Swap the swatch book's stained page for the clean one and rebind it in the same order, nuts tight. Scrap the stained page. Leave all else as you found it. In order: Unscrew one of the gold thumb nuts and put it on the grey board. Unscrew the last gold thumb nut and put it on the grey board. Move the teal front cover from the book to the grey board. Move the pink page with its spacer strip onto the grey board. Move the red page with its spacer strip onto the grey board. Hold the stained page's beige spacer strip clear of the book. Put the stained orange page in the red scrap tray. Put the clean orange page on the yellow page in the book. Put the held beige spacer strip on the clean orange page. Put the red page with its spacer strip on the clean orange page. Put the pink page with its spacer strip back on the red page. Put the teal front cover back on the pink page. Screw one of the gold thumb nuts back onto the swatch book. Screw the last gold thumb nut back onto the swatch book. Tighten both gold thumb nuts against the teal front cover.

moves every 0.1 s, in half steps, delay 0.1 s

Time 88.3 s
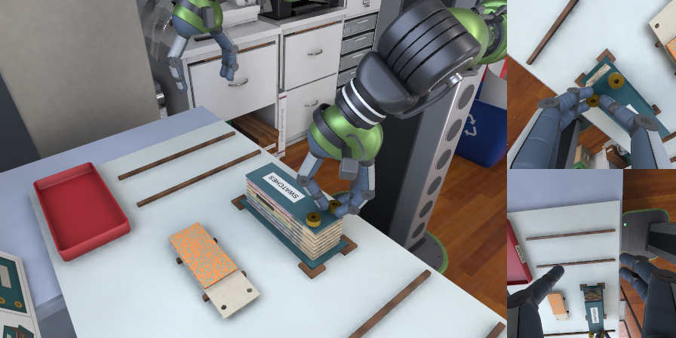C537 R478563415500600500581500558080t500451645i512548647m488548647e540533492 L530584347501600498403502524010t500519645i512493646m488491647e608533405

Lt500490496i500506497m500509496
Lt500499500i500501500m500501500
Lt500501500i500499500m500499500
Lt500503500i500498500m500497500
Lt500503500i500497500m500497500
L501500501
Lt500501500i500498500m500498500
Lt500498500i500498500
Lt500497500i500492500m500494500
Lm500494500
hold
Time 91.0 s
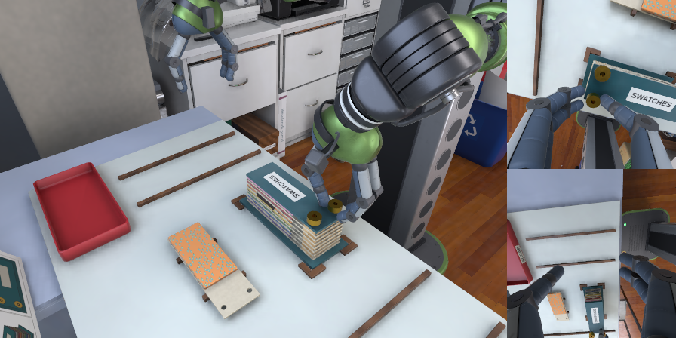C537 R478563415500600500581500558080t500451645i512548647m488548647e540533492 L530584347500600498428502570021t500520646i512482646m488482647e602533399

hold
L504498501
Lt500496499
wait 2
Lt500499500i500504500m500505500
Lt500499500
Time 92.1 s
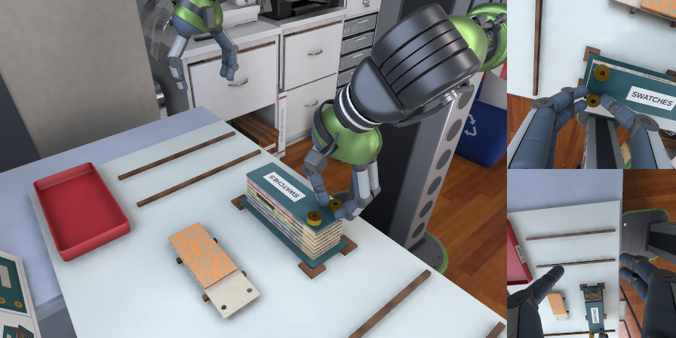C537 R478563415500600500581500558080t500451645i512548647m488548647e540533492 L530584347501600498429502570016t500521646i512487646m488488647e602533399

Li500505500m500506500
Li500506499m500501499
Lt500492497i500506497m500506497
Lt500477490i500517492m500517492
Lt500466481i500526485m500526486
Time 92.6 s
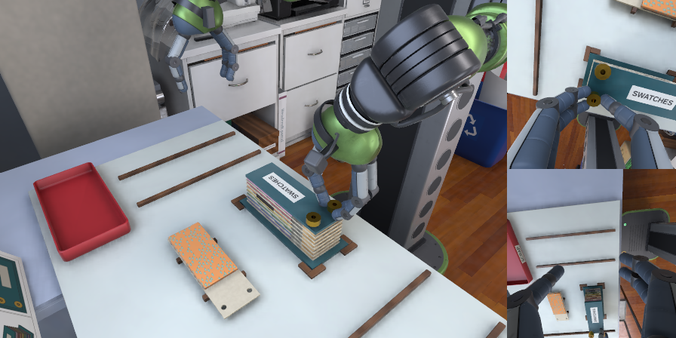C537 R478563415500600500581500558080t500451645i512548647m488548647e540533492 L530584347501600498428502570012t500520646i512491647m488491646e602533399

Lt500472486i500521489m500521489
Lt500470484i500523487m500522488
Lt500467481i500526485m500525486
Lt500464478i500529483m500527483
Lm500527484
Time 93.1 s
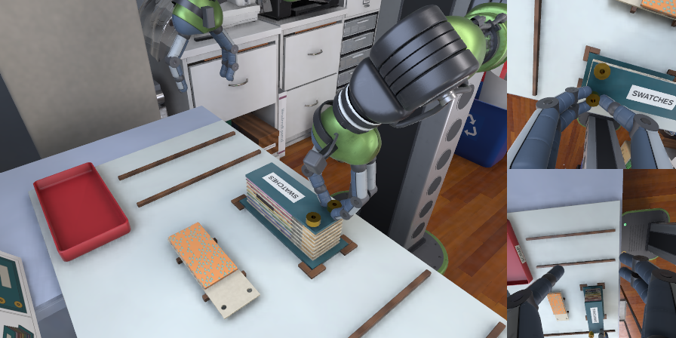C537 R478563415500600500581500558080t500451645i512548647m488548647e540533492 L530585347501600498429502570008t500518644i512491646m488494646e602533399

Li500529483m500524485
Lt500465479m500522486
hold
L501498501
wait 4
L500498500499500501500
hold
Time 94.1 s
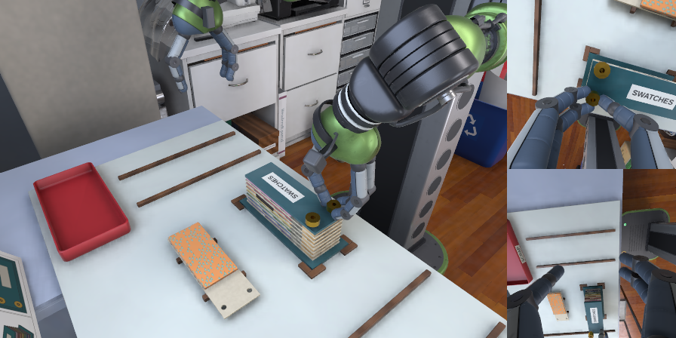C537 R478563415500600500581500558080t500451645i512548647m488548647e540533492 L530585347501600498429502570006t500517644i512490647m488498644e602533399

hold
L501498501
hold
hold
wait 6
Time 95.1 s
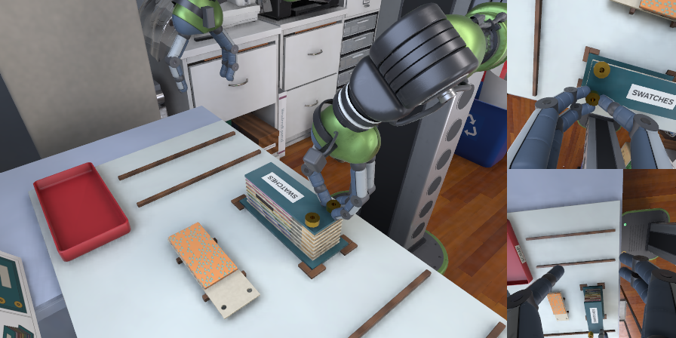C537 R478563415500600500581500558080t500451645i512548647m488548647e540533492 L530584347500600497429502570005t500517644i512490647m488499643e602533399

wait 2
L501498501500496500500
L501498501500488500500
L501498501500482500500
L500498500500478500500
L500498500500476500500
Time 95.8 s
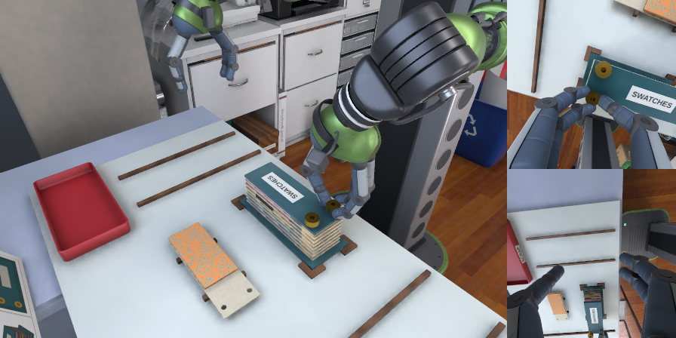C537 R478563415500600500581500558080t500451645i512548647m488548647e540533492 L530584347501600497424502565004t500517644i512490647m488500643e603533400

L500498500500476500500
L501498501500476500500i500531482m500518489
L501498501501476501500
L503500500501476501500
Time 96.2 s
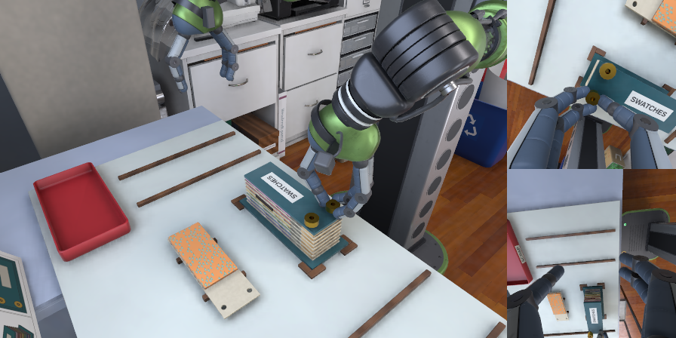C537 R478563415500600500581500558080t500451645i512548647m488548647e540533492 L530584348501600497415503553002t500516643i512489647m488504641e604533401

L501500501500476500500t500470481i500534480m500509494
L500498503500476500500t500472483i500537479m500506496
L500498503500476500500
L504500501500476500500t500475485i500525485m500506496
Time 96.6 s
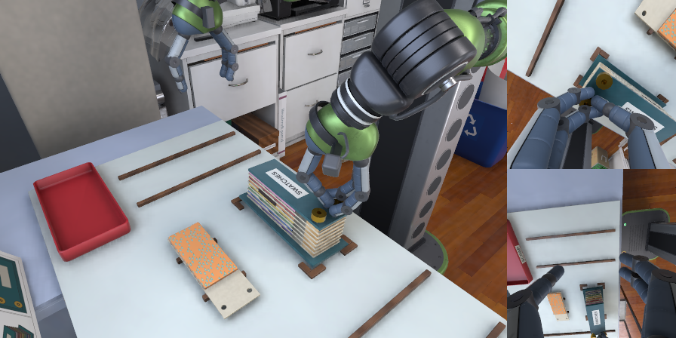C537 R478563415500600500581500558080t500451645i512548647m488548647e540533492 L529584348502600497408503540000t500503638i512503641m488512636e606533403

L501498501500476500500t500481488i500515491m500507496
L501498501501476501500t500515508i500491507m500484511
L501500501500476500500t500503503i500498502m500492506
L501498501500500500500t500512506i500493504m500485508
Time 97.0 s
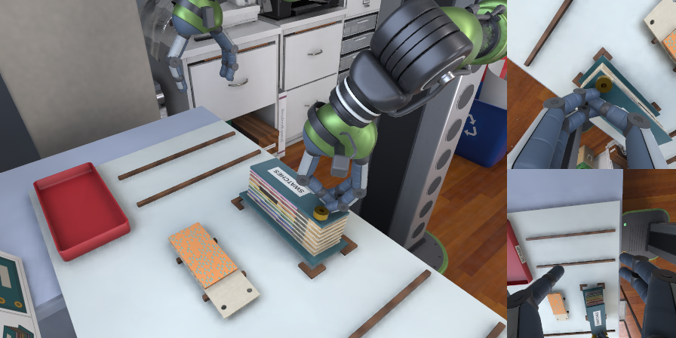C537 R478563415500600500581500558080t500451645i512548647m488548647e540533492 L529584348502600498403502526000t500505640i512502643m488511639e607533404

L503500500t500497500i500504498m500496503
Lt500484492i500514492m500506497
Lt500475482i500522485m500513491
Lt500477483i500520486
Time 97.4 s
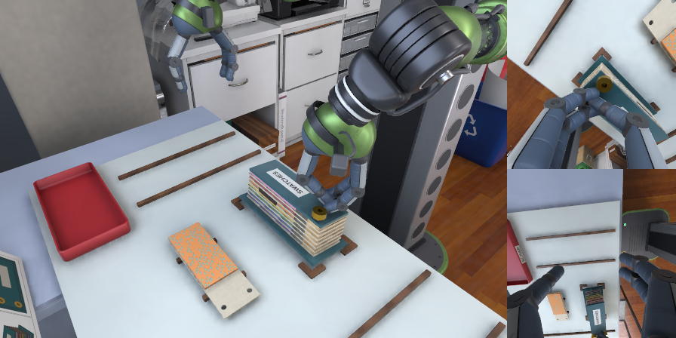C537 R478563415500600500581500558080t500451645i512548647m488548647e540533492 L529584348502600498404502527000t500503640i512503643m488511639e607533404

Lt500477484i500521487m500512492
Lt500481488i500515490m500507495
Lt500496498i500499498m500491503
Lt500513505i500482504m500474508
Lt500517506i500478504m500475508
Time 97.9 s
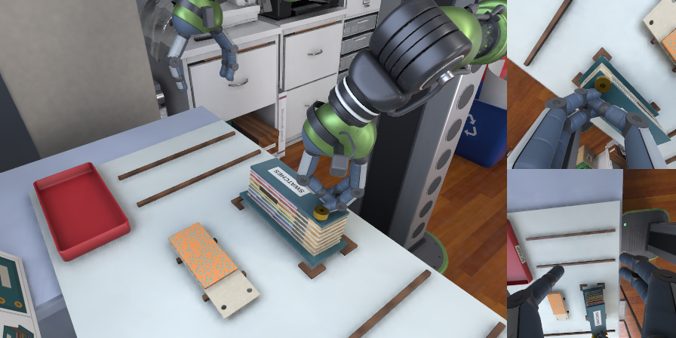C537 R478563415500600500581500558080t500451645i512548647m488548647e540533492 L529584348502600498404502527000t500502640i512503642m488511638e607533404

Lt500517506m500474508
Lm500474509
hold
Lm500474509
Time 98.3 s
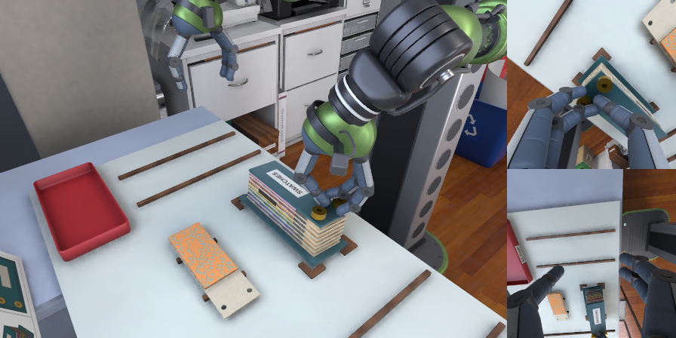C537 R478563415500600500581500558080t500451645i512548647m488548647e540533492 L529583348502600498404502527004t500515644i512483646m488503638e607533404

Lm500471509
Lm500468510
Lm500465510
Lt500502500m500462510
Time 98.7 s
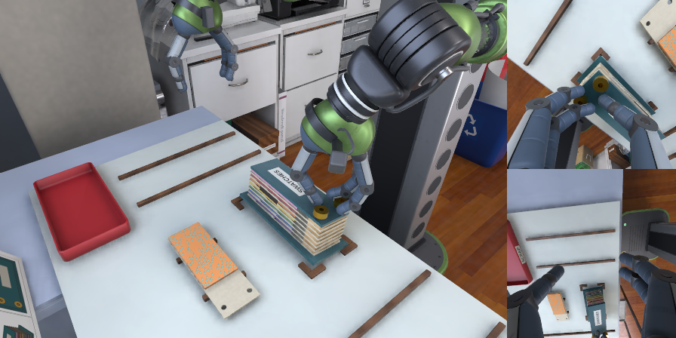C537 R478563415500600500581500558080t500451645i512548647m488548647e540533492 L528583348501600498404502527011t500518645i512482646m488498639e607533404

Lm500460510
Lt500503501m500458509
Lt500504501m500456509
Lm500454508
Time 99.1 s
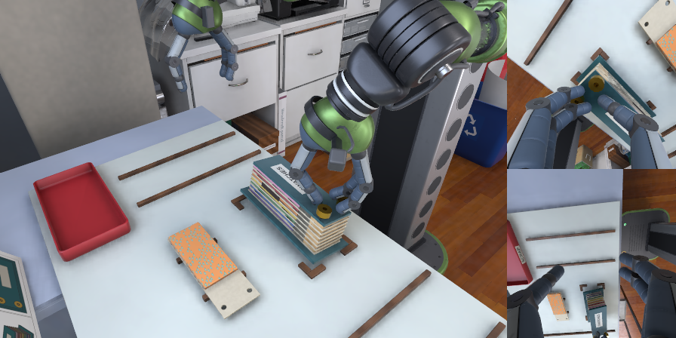C537 R478563415500600500581500558080t500451645i512548647m488548647e540533492 L528582348501600498404502527013t500518645i512482646m488493641e607533403

Lt500505502m500453508
Lm500452507
Lm500451506
Lt500506502m500451505
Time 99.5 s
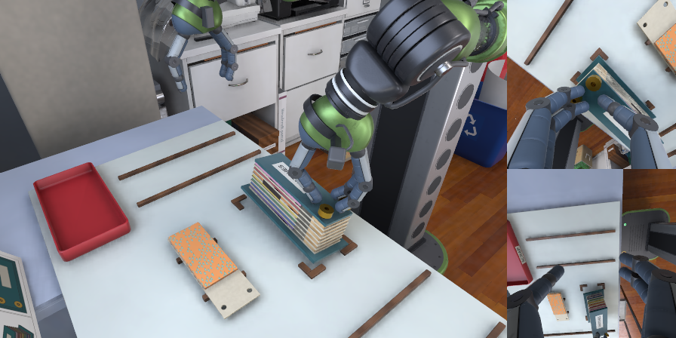C537 R478563415500600500581500558080t500451645i512548647m488548647e540533492 L527582348501600498404502527015t500518645i512482646m488490643e606533403

Lm500450504
Lt500507502m500450504
Lt500508502m500449503
Lm500449503
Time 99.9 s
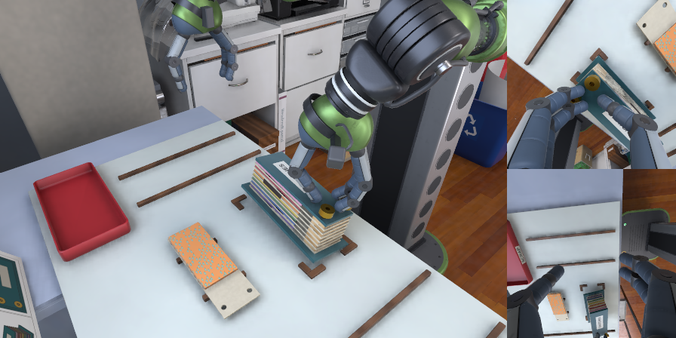C537 R478563415500600500581500558080t500451645i512548647m488548647e540533492 L527581348501600498404502527015t500517645i512482646m488488644e606533403

Lt500509503
Lt500510503
Lt500511503
Lt500512503
L513522499
L511522500t500513504
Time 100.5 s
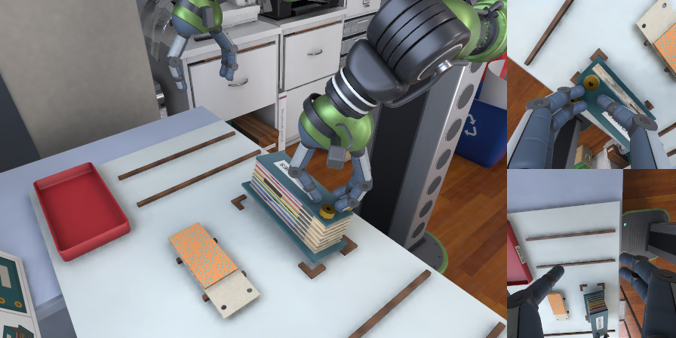C537 R478563415500600500581500558080t500451645i512548647m488548647e540533492 L527581348501600498404502527015t500517644i512482646m488487644e606533403

L510520499t500513504
L510520499t500513504
Lt500513503
L511520500t500513503
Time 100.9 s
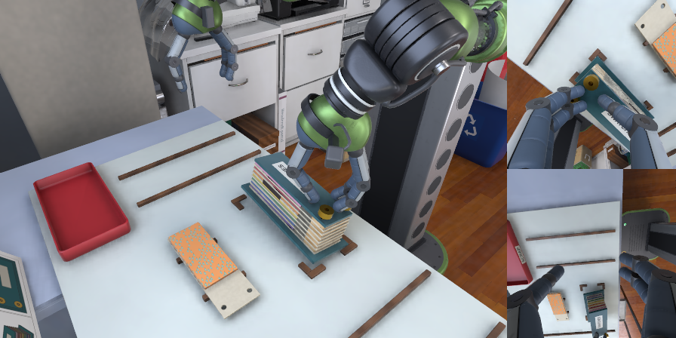C537 R478563415500600500581500558080t500451645i512548647m488548647e540533492 L527581348501600498404502527017t500518645i512482646m488487644e606533403

L511520500t500513503
L510518499t500513503
L510518499t500513503
L510518499
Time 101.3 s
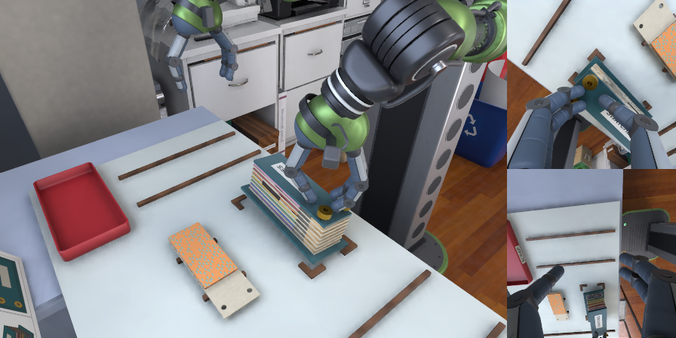C537 R478563415500600500581500558080t500451645i512548647m488548647e540533492 L526581348501600498404501527019t500519646i512482646m488485644e606533403

L510518499
L510518499
L510518499
L510518499
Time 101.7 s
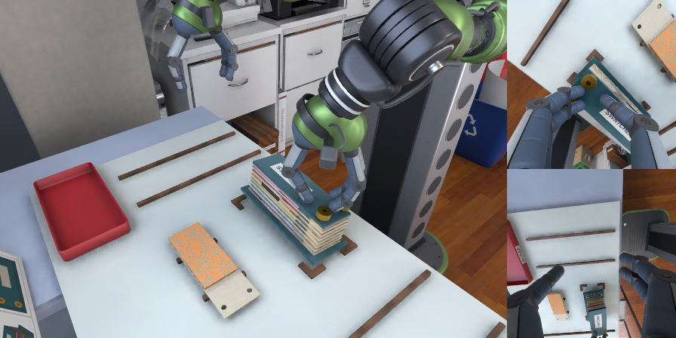C537 R478563415500600500581500558080t500451645i512548647m488548647e540533492 L525581348501600498404501527021t500521646i512481646m488484645e605533402

L510518499t500511502
L508518500
L508516500t500509502m500455502
L508516500
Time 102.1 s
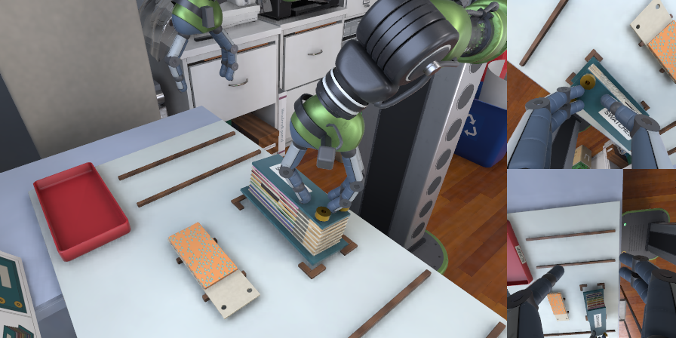C537 R478563415500600500581500558080t500451645i512548647m488548647e540533492 L524581348501600498404501527024t500523646i512481647m488482645e605533402

L509516497t500507501m500457502
L509516497t500506501m500458502
L509516497i500502500
L508516500t500504501m500460502
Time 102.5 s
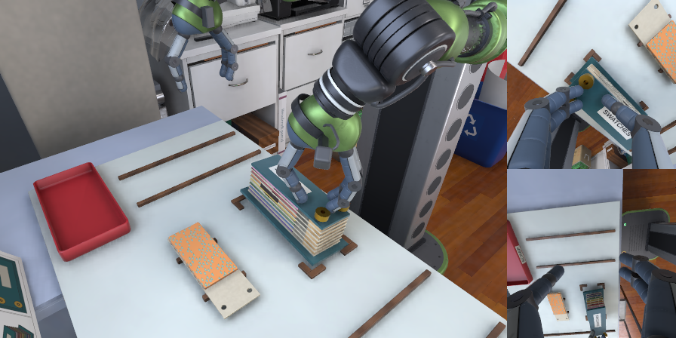C537 R478563415500600500581500558080t500451645i512548647m488548647e540533492 L524581348501600498404502527027t500524646i512480647m488480646e605533401

L508516500t500503501i500504499m500461502
L507516499t500502501m500462503
L507514499t500501501i500505499m500464503
L507514499
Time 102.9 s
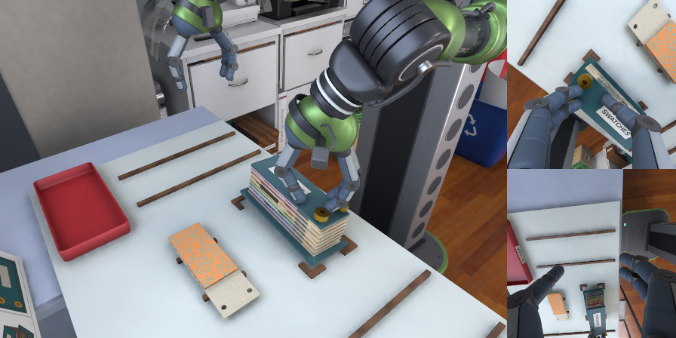C537 R478563415500600500581500558080t500451645i512548647m488548647e540533492 L523581348502600498404502527028t500524647i512479647m488478646e604533401

Lt500499500i500506498m500466502
L509516497i500507498m500468503
Li500508498
Lt500498499i500508498m500469503
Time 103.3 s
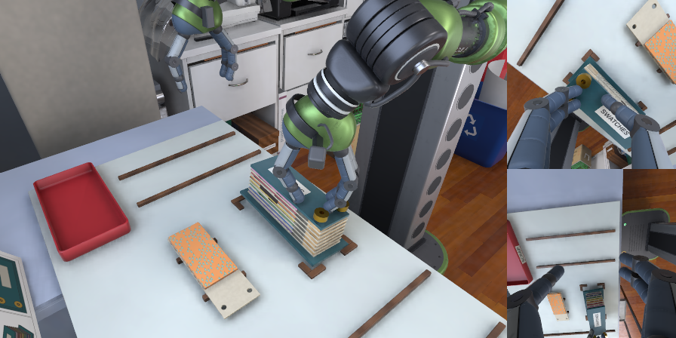C537 R478563415500600500581500558080t500451645i512548647m488548647e540533492 L522581348502600498404503527028t500523647i512478647m488477647e604533401

Lt500497499i500509498m500470503
Li500509497m500471503
Li500509497m500472503
L510514499m500472503
